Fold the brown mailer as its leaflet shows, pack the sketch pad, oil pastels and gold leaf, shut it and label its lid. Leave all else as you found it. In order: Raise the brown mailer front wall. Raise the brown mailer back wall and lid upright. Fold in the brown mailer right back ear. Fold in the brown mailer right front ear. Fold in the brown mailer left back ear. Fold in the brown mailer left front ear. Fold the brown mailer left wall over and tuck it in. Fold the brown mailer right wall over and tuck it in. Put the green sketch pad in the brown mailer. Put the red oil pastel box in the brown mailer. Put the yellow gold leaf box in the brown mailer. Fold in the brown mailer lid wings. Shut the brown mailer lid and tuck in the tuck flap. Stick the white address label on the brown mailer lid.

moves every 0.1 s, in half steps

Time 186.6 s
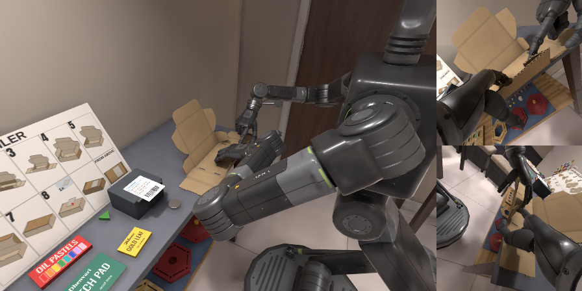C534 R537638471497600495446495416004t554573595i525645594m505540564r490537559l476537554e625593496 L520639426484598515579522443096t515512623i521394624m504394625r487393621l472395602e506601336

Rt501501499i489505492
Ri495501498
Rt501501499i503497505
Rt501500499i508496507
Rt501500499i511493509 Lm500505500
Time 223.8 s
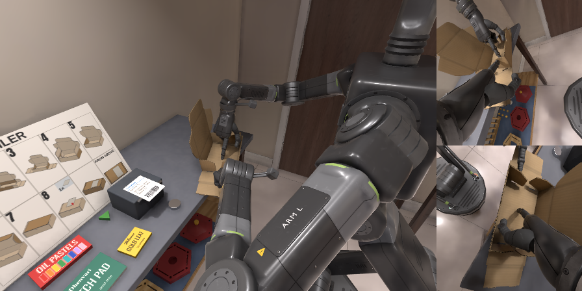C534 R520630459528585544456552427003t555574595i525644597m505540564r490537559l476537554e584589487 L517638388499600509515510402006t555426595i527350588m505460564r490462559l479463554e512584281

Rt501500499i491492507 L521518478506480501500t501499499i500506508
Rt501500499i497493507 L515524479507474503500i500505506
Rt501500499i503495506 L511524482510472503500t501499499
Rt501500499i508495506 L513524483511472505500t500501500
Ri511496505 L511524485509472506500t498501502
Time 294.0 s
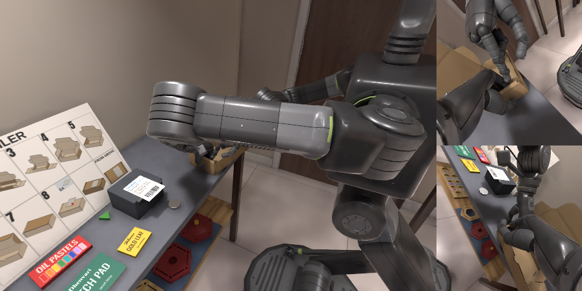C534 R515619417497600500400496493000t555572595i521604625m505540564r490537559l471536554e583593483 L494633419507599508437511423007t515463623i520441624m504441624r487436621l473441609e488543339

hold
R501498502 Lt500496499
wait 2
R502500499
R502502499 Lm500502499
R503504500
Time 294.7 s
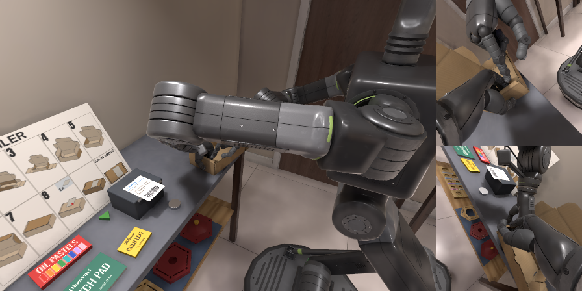C534 R515620418496600500400496493000t555572595i521604625m505540564r490537559l471536554e583593483 L494633419507599508437511423006t515463623i520441624m505442624r487436621l473441609e488543339

R503506500
R501506502
R502506499
R501504502
R503504500
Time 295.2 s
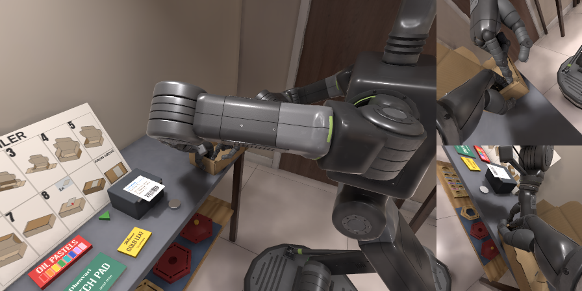C534 R515621418497600500400497493000t555572595i521604625m505540564r490537559l471536554e584594483 L494633419507599508437511423006t515463623i520442624m505442624r487436621l473441609e488543339

R501504502 L502500499
R503504500
R503506500 L502502499
R502506499 L502502499
R502506499
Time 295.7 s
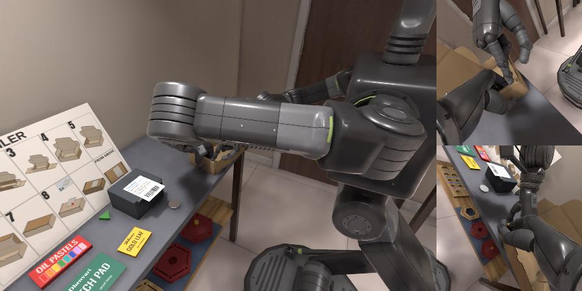C534 R515623418496600500400496493000t555572595i520605625m505540564r490537559l471536554e585594483 L494633419507599508437511423006t515463623i520442624m505442624r487436621l473441609e488543339

R502506499i501502499 L502502499
R502508499 Lm500502499
R502510499i502502499 Li501502500
R502512499i503502499 L503504500
R502514499 L503504500
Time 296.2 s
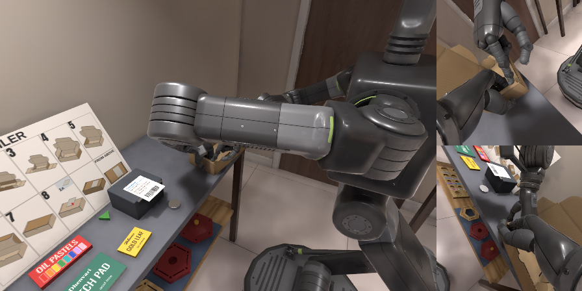C534 R515624418495600499400495493000t555572595i522604625m505540564r490537559l471536554e586595483 L494634419507599508437511423006t515464623i521442625m505442624r487436621l473442609e488543339

R502514499i502502499 L503504500
R503514498i501502499 L501504502t501495499
Ri500502499
hold
L503500500
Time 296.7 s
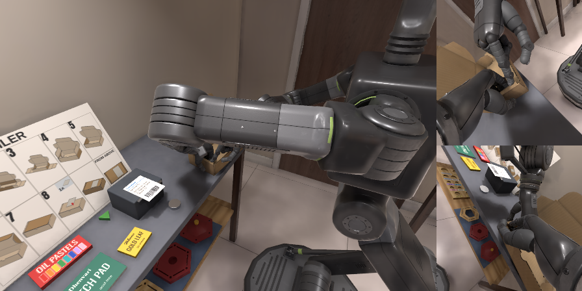C534 R514624418494600499400494493000t555572595i522606624m505540564r490537559l471536554e586596483 L493634419507599508437511423006t515464623i521443625m505443623r487436621l473442609e488544339

hold
hold
R504512502t500501499l500500501
Rt499502498 Lt502487496i499505499m500504499
R502512503 Lt503477490i499511496m500506497r501502500l500501500
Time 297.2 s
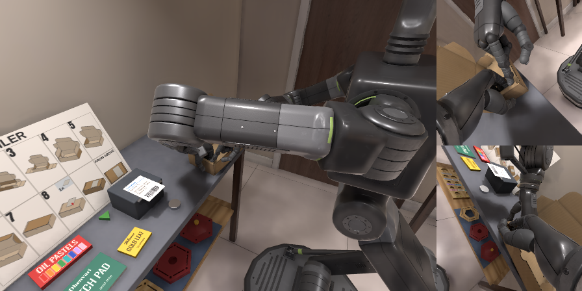C534 R515624418493600499400493493000t554574594i522606624m505540564r490537559l471536555e587596483 L494635419507599508437511423005t515463623i521443625m505443624r487436621l473442609e488544339

R502514503t500501499 Lt504475489i499512495m500507497
Lt504475489i499512495m500507497r500502500l500501500
Lr500502500l500501500
hold
Lr500502500l500501500
Lr500502500
hold
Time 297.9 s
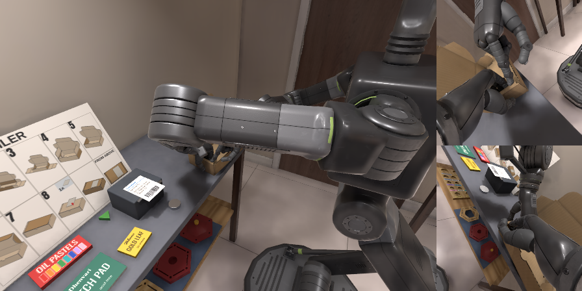C534 R515624418493600499401493493000t555574593i522606624m505540564r490537559l471536555e587596484 L493635419507599508437511423004t515462623i520444624m504444623r488441621l473443609e488544339

Lr500502499l500501499
Lt502487496i500506498m500504499r500501500l500501500
Lt501500500i500501500m500501500r500499500l500499500
Lt500501500i500499500m500499500r500497501
Lt500501500i500498500m500498500r500497500l500498500
Lt500501500i500497500m500497500r500497500l500497500
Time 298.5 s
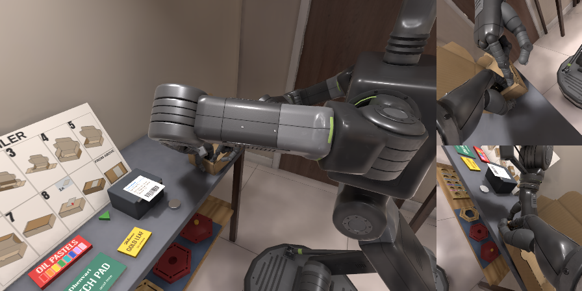C534 R515624418493600499401493492000t555574593i523607624m505540564r490537559l471536555e587596484 L494635419507599508437511423009t515466624i520442625m504442624r488439621l473442609e488544339

Lt500501499i500497500m500497500r500497500l500496500
Lt500509500i500491501m500491501r500491501l500489500
Lt500511500m500491501r500493501l499489500
Lt500508501i500494500l500491500
Lt500503501i500497500l500496500
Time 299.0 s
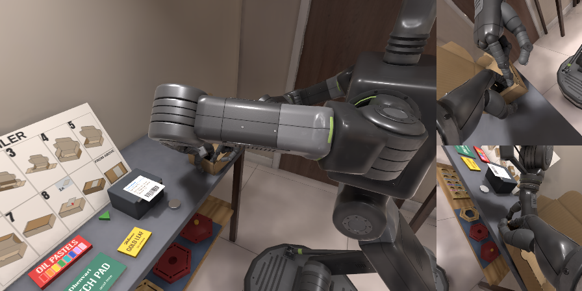C534 R515624418493600499401493492000t555574593i523607624m505540564r490537559l471536555e587596484 L494635419507599508437511423029t515476624i520432625m504432625r488431622l473429609e488544339

hold
Lt500499500m500499500
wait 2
R504508502
R504502502
R507494503
R511486505
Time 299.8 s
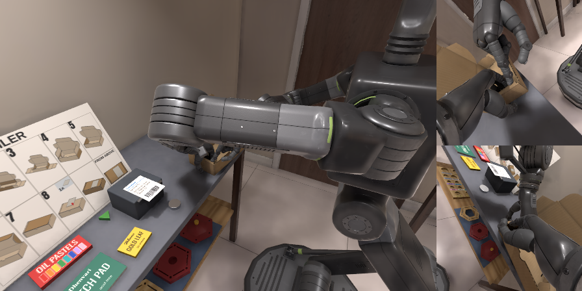C534 R515624418494600499400494493000t555574593i522606624m505540564r490537559l471536555e587595484 L494635419507599508437511423030t515476624i520431625m504431625r488431622l473428609e488544339

R515478504
R519474506i501503499
R521474505
R517480507e501486512
R511486505
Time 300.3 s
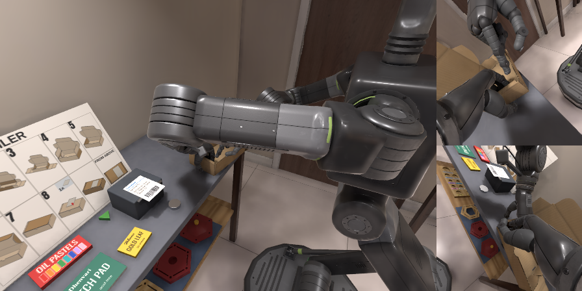C534 R519619420496600500400496493000t555574593i523605624m505540564r490537559l471536555e587593486 L494635419507599508437511423030t515476624i520431625m504431625r488431622l473428609e488544339

hold
hold
hold
R517496513501496502500t502500500l501500500 L501498502498500501500t500503500i501497500m500497500r500497500l500497500
R531496529501490504500 L504498505t500508500i501491500m500491500r500491500l500491500
